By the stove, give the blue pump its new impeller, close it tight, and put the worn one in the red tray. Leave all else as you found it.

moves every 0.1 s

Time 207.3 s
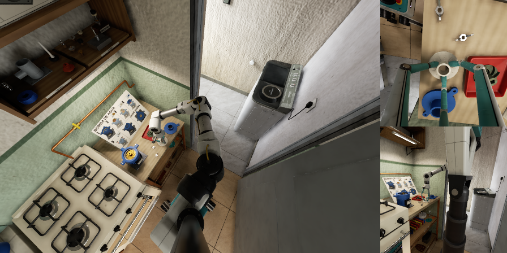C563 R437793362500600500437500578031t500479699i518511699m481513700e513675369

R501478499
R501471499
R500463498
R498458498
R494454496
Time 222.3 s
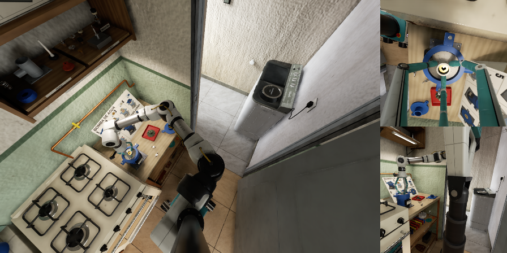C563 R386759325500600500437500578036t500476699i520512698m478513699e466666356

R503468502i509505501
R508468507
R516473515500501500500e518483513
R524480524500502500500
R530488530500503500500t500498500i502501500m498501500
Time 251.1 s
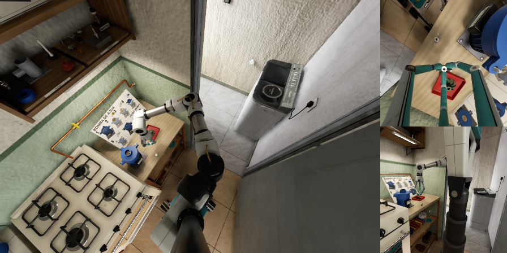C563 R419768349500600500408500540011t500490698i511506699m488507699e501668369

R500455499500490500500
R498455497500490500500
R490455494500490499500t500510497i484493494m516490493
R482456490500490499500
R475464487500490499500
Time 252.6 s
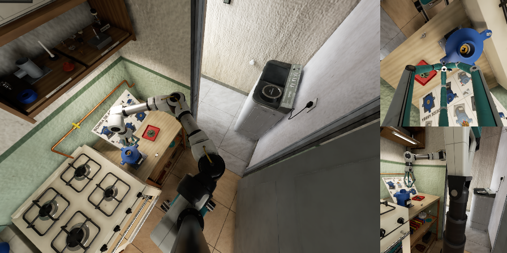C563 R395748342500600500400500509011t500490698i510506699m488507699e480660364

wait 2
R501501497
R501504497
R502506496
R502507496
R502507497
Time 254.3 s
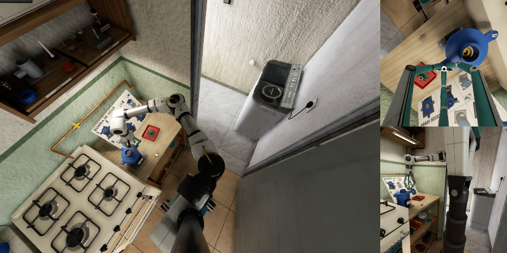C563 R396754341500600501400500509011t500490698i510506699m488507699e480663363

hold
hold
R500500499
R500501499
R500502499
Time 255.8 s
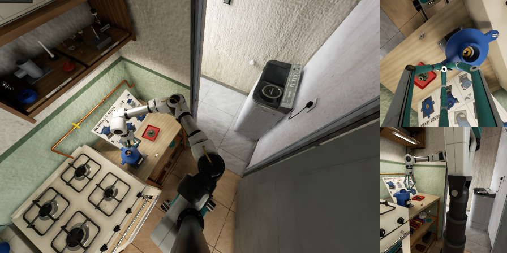C563 R396754341500600501400500509011t500490698i511506699m489507699e480663364

R500495499
R499496499
hold
hold
R500500498
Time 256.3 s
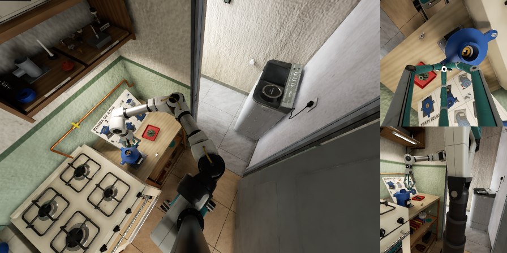C563 R395752341500600501400500509011t500490698i511506699m489507699e479660363

hold
R500501498
R500501499
R500502499
R500502498t500508498i483494494m517491493
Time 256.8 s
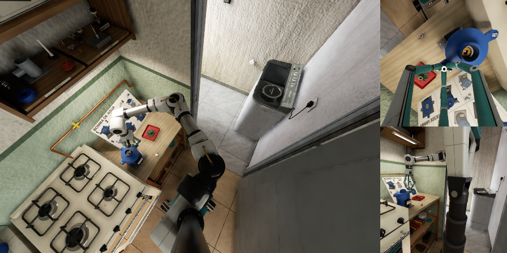C563 R395753341500600500400500509011t500490698i511506699m489507699e479661363

hold
R500502498
hold
hold
hold
R501500499
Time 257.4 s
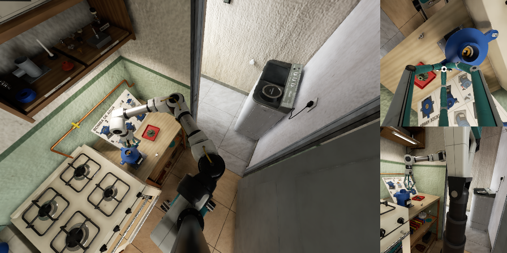C563 R395753341500600501400500509011t500490699i510506699m488507699e479661363

R501498499
R501497499
R501496499
R501496499
R501496500
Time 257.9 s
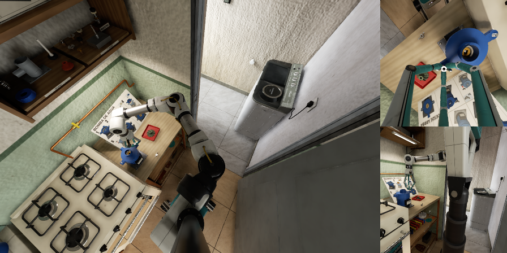C563 R396752341500600501400500509011t500489699i510506699m488507699e479661363

hold
R501498499
R501500499
R501501498i484494494m518492492
R501502498
hold
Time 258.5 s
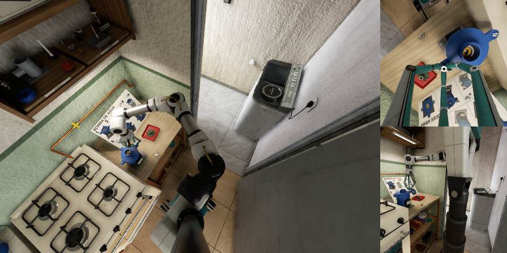C563 R396753341500600501400500509011t500489699i510506699m488507699e480661363

R500501499
R500502499
hold
R500503498
hold
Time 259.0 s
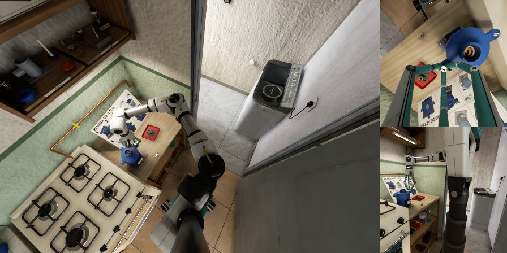C563 R396754341500600500400500509011t500490699i510507699m488507699e480661363

hold
hold
hold
R501499498500508500500
R501499498500516500500t499508497i485493494m519493493
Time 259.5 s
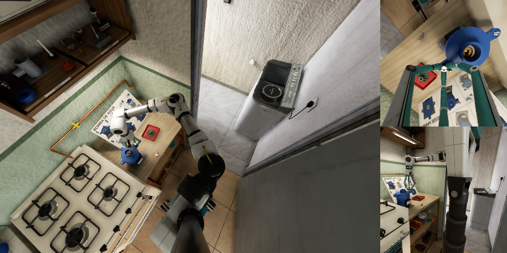C563 R396754341500600500401500513011t500490699i510507699m488507699e480661363

R500500498500523500500
R500500498500525500500
R500500498500525500500
R500500498500525500500t499507498i484493494m518490493
R500499498500525500500
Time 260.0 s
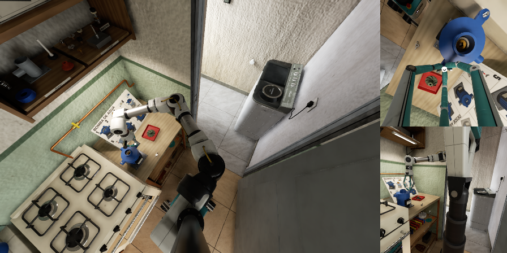C563 R396755341500600500412500547011t500491699i511505699m489510699e480662363

R499499498500525500500t499507498i483496494m516488493
R500499497500525500500
R500499497500525500500i483497494m515486493
R500499497500526500500
R500499498500526500500
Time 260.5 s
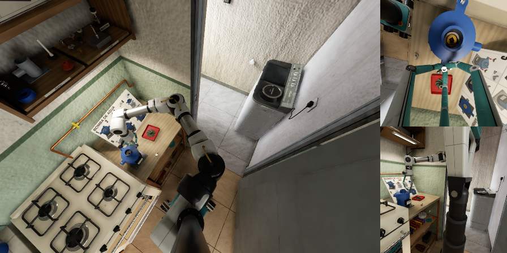C563 R395755341500600500434500575011t500490699i511505699m490511699e479663363

R500499498500525500500i483498494m514485493
R500499498500525500500
R500499498500525500500
R500499498500526500500i483498495m514484493e498498499
R499499498500525500500
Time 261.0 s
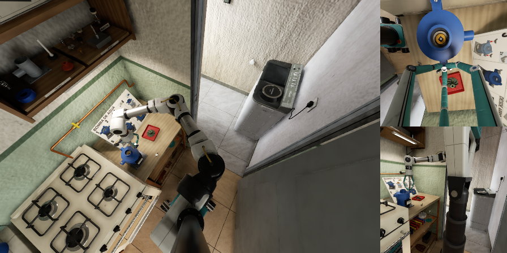C563 R395755340500600500465500594011t500490699i510506699m489509699e479663363

R499499498500525500500
R500499498500525500500
R500499498500525500500
R500499498501526500500
R500499498501526500500
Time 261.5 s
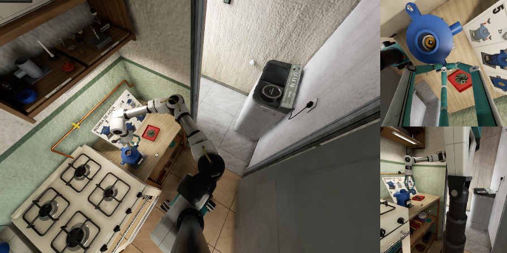C563 R395756341500600500501500600011t500490699i509507699m488508699e478663362

R500499498500525500500
R500499498500525500500
R500499498500525500500
R500499498500525500500
R500499498500525500500
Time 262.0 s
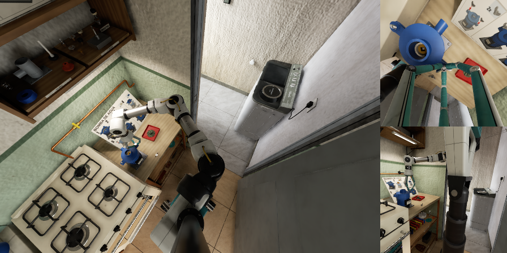C563 R394756341500600500537500593011t500490699i509507699m488508699e478664362

R500499498500526500500
R500499498500526500500i485497495
R499499498500525500500
R500499498500525500500
R500499498500525500500
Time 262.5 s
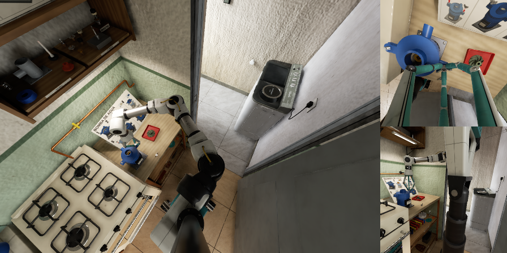C563 R394756341500600500567500574011t500490699i509507699m488508699e478664362

R499499499500525500500
R499499499500525500500
R499499498500526500500
R499499498500526500500
R499499498500526500500
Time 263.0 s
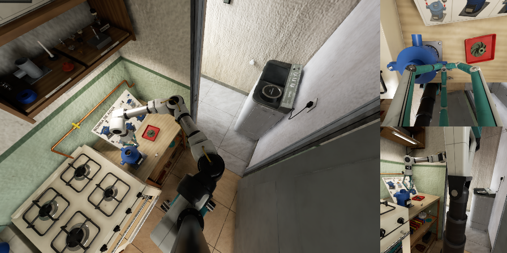C563 R394756341500600500590500544011t500490699i509507699m488508699e478665362

R500499499500525500500
R500499498500525500500
R499499498500525500500e501498501
R499499498500525500500
R499499499500525500500
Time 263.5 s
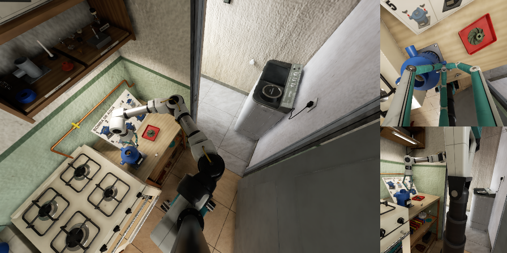C563 R394755341501600499600500510011t500490699i510507699m488508699e478664362

R499498499500525500500
R499499499501525500500
R499499499501526500500
R499499499501526501500
R499498499500526501500
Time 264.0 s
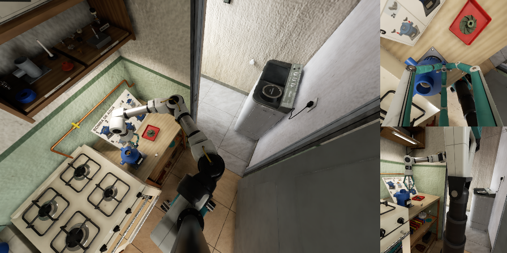C563 R394755342500600500596500473011t500490699i509507699m488508699e478664362

R499498499500525501500
R499499499500525500500t499508497i486498495
R499499499500525500500
R499499499500525500500
R499499499500525500500
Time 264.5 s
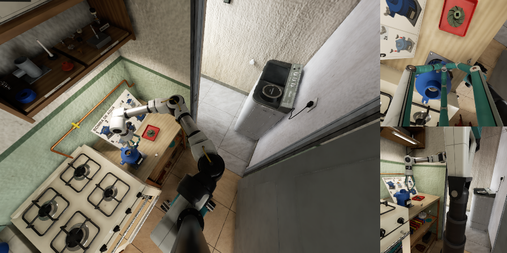C563 R394755342500600499581499441011t500490699i510507699m488508699e478664362

R500499499500526500500
R500499499500526501500
R500499499500526501500
R500499499500525500500
R500498499501525500500
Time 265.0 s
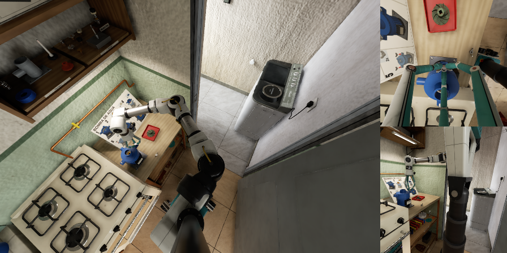C563 R394755342500600499554499416011t500490699i509507699m488508699e479665363

R500498499501525500500
R500498499501525500500
R500498499500526500500
R500498499500526500500
R500498499500525500500
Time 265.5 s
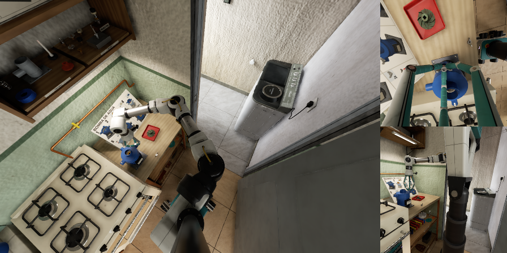C563 R395755342500600500520500402011t500490699i509507699m488508699e480665363

R500498499500525501500
R500498499500525501500e502498501
R500498499500525500500
R500498499500525500500
R500499499500526500500
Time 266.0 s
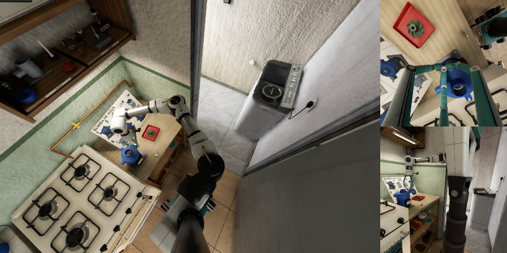C563 R395756342500600499484499401011t500490699i509507699m488508699e480665363

R500498499501526500500
R500498499501526500500t499509497i487497495m515485492
R500498499501525500500
R500499499500525500500
R500499499500525500500
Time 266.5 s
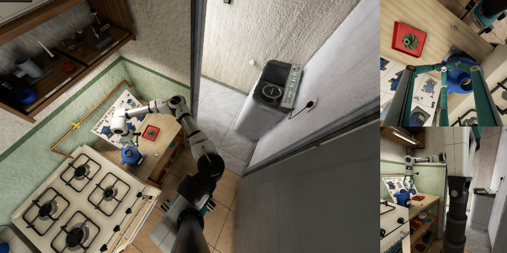C563 R395756342500600500450500413011t500490699i510507699m488508699e480666363

R500499499500525500500
R501499499500525500500
R501499499500525500500
R501499499500526500500
R501499498500526500500
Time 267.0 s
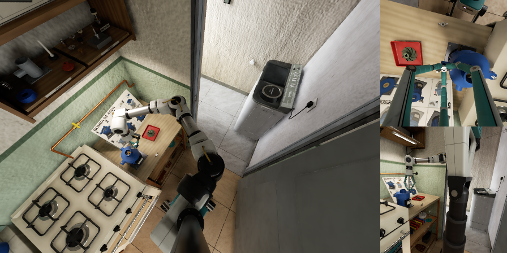C563 R396756342500600500422500437011t500490699i510507698m488508699e481667363

R501498498501524500500
R501498498501517500500
hold
hold
R501499499500501500500
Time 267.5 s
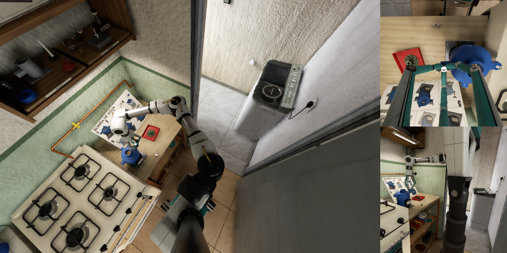C563 R396756342500600500412500453011t500490699i509507698m488508699e481667363

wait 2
Rt500504499i494498499m508492497
Rt500499500i500499500m500500501
Ri501500500m499500500
Rt500498500i501501500m499500500
Rt500498500i501501499m498500499
Rt500497500i502502500
Rt500491500i507504500m493503500
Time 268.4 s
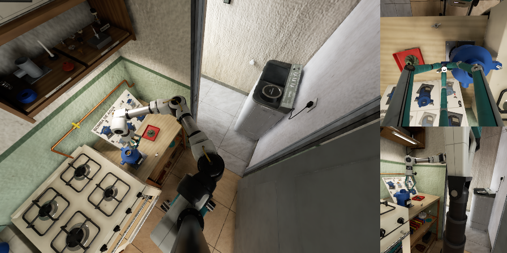C563 R396756342500600500412500453019t500486699i513509699m485510699e481667363

Rt500491500m494503500
Ri505501500m497501500
hold
R500495498500499500500
R499490498500497500500
R498484498500495500500i501500501
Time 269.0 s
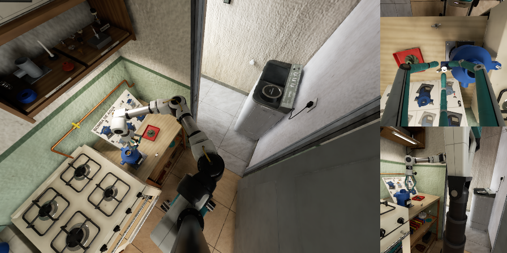C563 R396755342500600500412500452032t500478699i519511699m480511699e481666363

R498481498500494500500
R498483498500483500500
R498489498500464500500
R499495499500445500500e501495501
R500498499500435500500
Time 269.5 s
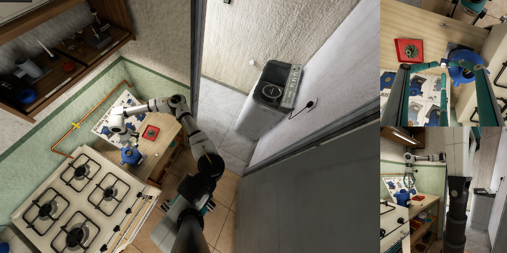C563 R395749342500600500434500425032t500478699i520511700m480511699e480664363

R500499499500431500500
R500499498500430500500
R500499498500430500500
R500499498500430500500
R500499498500429500500
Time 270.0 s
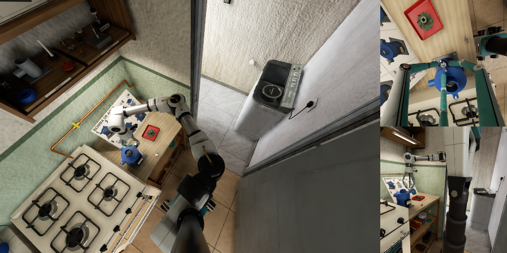C563 R395749342500600499527499404032t500478699i520511700m480511699e480663363

R500499498500429501500
R500498498500429501500e499497500
R500498499500430501500
R500498499501430500500
R500499499501430500500
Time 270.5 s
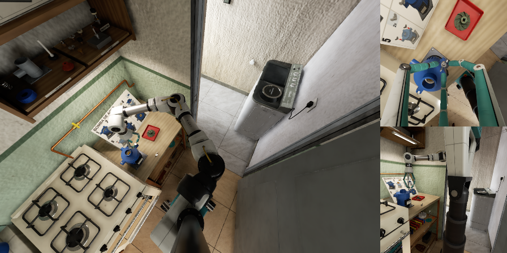C563 R394749341500600499596500472032t500478699i520511700m480511699e480662363

R500499498500429500500
R501499498500429500500
R501499499500430500500
R501499499500430500500
R500499499500430500500
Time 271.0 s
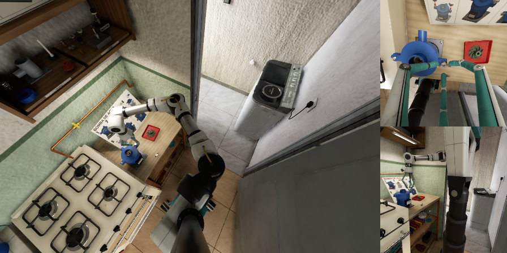C563 R395749341501600500575500566032t500478699i520511700m480511699e480662363

R500499499500429500500
R500499499500429500500e502497501
R500499499500429500500
R501498498500430500500
R500498498500430500500
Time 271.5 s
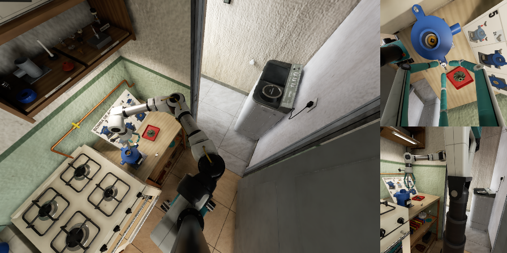C563 R395749341500600500483500599032t500478699i520511700m480511699e479661363

R500498498500430500500
R500499499500430500500
R500499499500439500500
R500499499500457500500
R500502498500476500500
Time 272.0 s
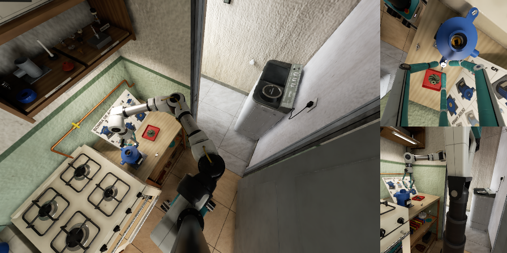C563 R395749342500600500412500548032t500478699i520511700m480511699e480661363

R501508498500489500500
R501513498
R501516499
R500513498
R500508498
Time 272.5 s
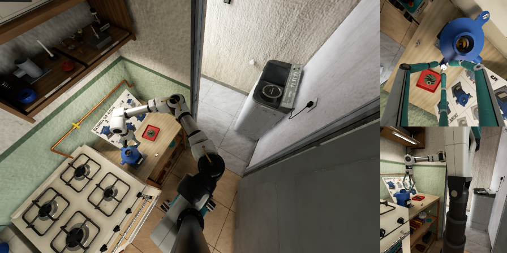C563 R395754342500600500408500539032t500478699i520511700m480511699e480663363

hold
hold
hold
Rt500501501i497499500m502499501
Rt500504501i495497500m504498501
Rt500504500i495497499m504498500
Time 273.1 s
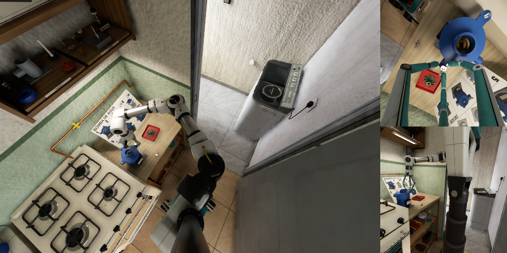C563 R395755342500600500408500539028t500479700i517510700m482510700e479664363

Rt500506500i495497500m505497500
Rt500506500i495498500m505497500
Rt500505500i496498500m505497500
Rt500506500i495497500m505497500
Rt500501500i495496500m501499500
hold
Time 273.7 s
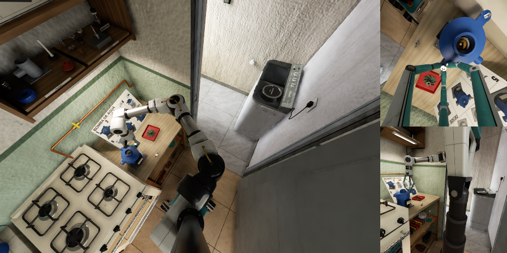C563 R395755342500600500408500539015t500487700i511507701m488507701e479664363

Rt500506498i494496497m508495497
Rt500511496i489493494m514492494
Rt500511496i489493494
hold
Ri488492495m512492495
Rt500510497
R500498499500512500500m513491495
R500499498500532500500i487491495e499498500
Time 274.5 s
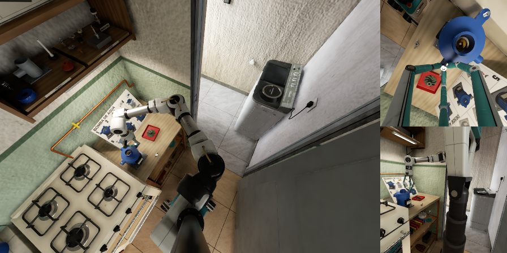C563 R395755342500600500411500545012t500488700i511506700m490507700e479664363

R500499498500551500500t500511496
R500498498500562500500i486493494
R500498498500566500500
R500499498500567500500
R500499498500568500500m512489494
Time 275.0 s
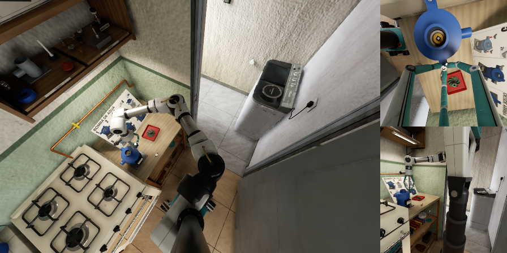C563 R395755341500600500478500597012t500488699i511506699m490508700e479663363

R500499498500568500500
R500498498500568500500
R500498498500567500500i485493495m512488495
R500498498500567500500
R500498498501567500500
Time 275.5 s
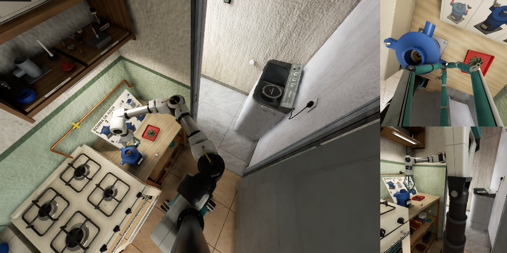C563 R395755341500600499567500574012t500488699i511507700m490507700e479665363

R500499498501567500500e500500500
R500499498500568500500
R500499499500568500500
R500498499500568500500i484493494m511487494
R500498498500567500500t500511496
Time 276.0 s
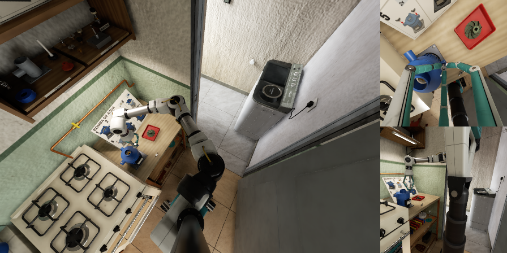C563 R394755341500600500599500486012t500488699i510507700m490507700e479665363

R500499498500567500500m512487494
R500498498500567500500
R500498498500568500500t500512496i485491493
R500498498500568500500e501500500
R500499498500568500500
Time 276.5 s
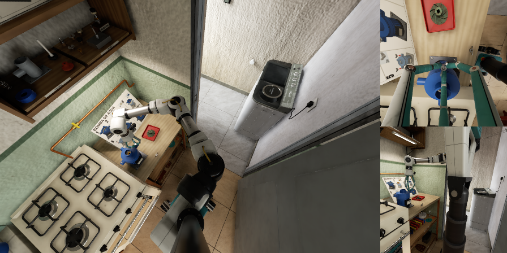C563 R394755341499600500545500411011t500488699i510507699m490507700e480667363

R500499498500567500500t500513495i483491493m513487493
R500499498500567500500
R500498499500567500500i484491493
R500498499500568500500
R500498499500568500500
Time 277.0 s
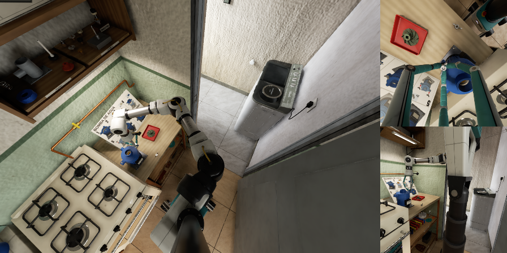C563 R395756342499600500452500412011t500488699i510507699m490506699e480668363

R500498498500568500500
R500498498500556500500
R500498498500535500500i485490494e500499500
R500498498500516500500
hold
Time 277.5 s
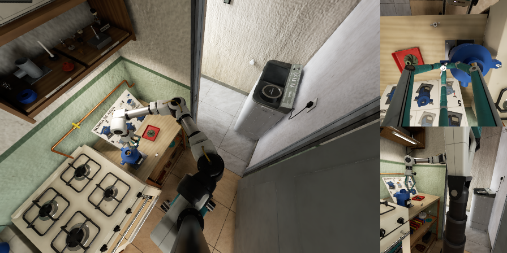C563 R395756342500600500411500454011t500487699i510506699m490506699e480669362

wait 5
Rt500514496i486489494m513487494
hold
hold
Rt500507498i492495497m507494497
Rt500500499i499501500m500501500
Rt500499500i500501500m499501500
Rt500499500i501501500m499501500
Rt500498500i502501500m498500500
Rt500498500i502502500m498501500
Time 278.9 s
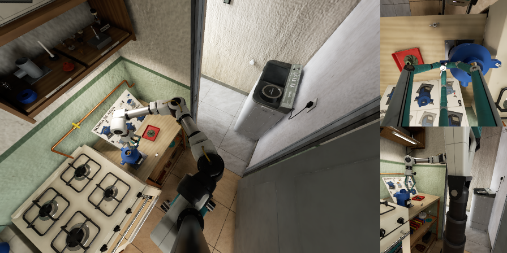C563 R395756342499600500411500454016t500484700i512507700m488507700e480669363

Rt500492500i507504500m492504500
Rt500494500
hold
Rm499501500
R501495498500499500500
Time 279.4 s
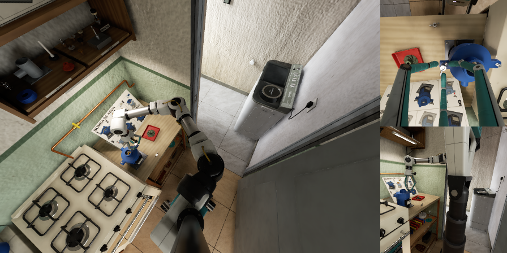C563 R395756342500600500411500454032t500478700i519511700m480511700e480669363

R501490498500497500500
R500485499500495500500
R500482499500495500500
R500485499500483500500
R501490499500464500500
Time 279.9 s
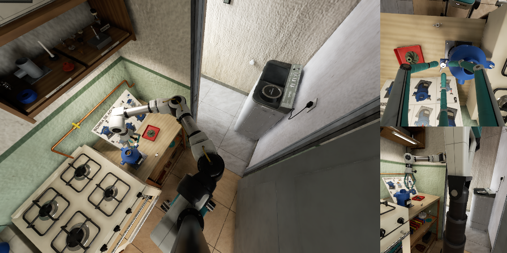C563 R395751342499600500418499443032t500478700i519511700m480511700e481666363

R501495499500446500500
R500497499501436500500
R500498499501432500500
R500498498501431500500
R500499498500430500500
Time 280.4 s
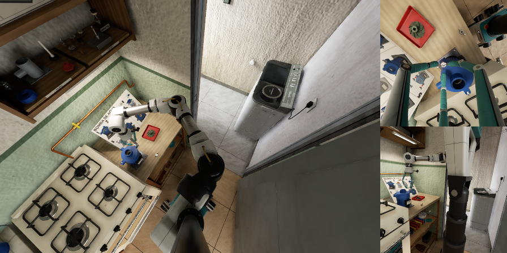C563 R394750342499600500495500400032t500478700i519511700m480511700e481665363

R500499498500430500500
R500499499500430500500
R500499499500431500500
R500499499500431500500
R500499498500431500500e499496500
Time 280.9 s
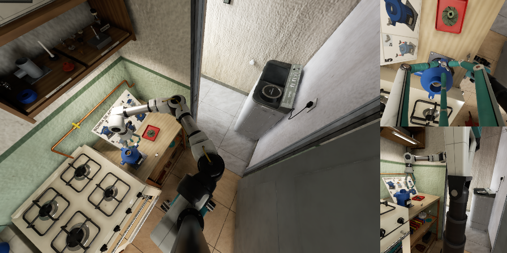C563 R394750341500600499581499441032t500478700i519511700m480511700e480665363

R500499498500430500500
R501498498501430500500
R501498498500430500500
R501498498500430500500
R501499498500431500500
